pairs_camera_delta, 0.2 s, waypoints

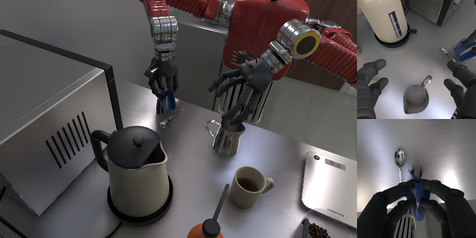R -52 -93 840, -4 72 69, -84 -40 37, 0, tips 18 -5 145, 18 11 145, -18 9 145, -18 -6 145. L 124 -43 643, -66 62 43, -19 -69 70, 104, tips 18 60 147, 18 -60 147, -18 -60 147, -18 60 147. Camera 609, 4 -72 -69

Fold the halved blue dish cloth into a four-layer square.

R: position x=-10 y=+7 z=+15 rotation rx=-2.3 ry=+2.3 rz=-2.5 thumb thumb_x=+0 thumb_y=+31 thumb_z=-22 index index_x=+0 index_y=-44 index_z=-34 middle middle_x=+0 middle_y=-43 middle_z=-34 ring ring_x=+0 ring_y=+43 ring_z=-36 | L: position x=+0 y=+0 z=+0 grip=+1 thumb thumb_x=+0 thumb_y=+0 thumb_z=+0 index index_x=+0 index_y=+0 index_z=+0 middle middle_x=+0 middle_y=+0 middle_z=+0 ring ring_x=+0 ring_y=+0 ring_z=+0
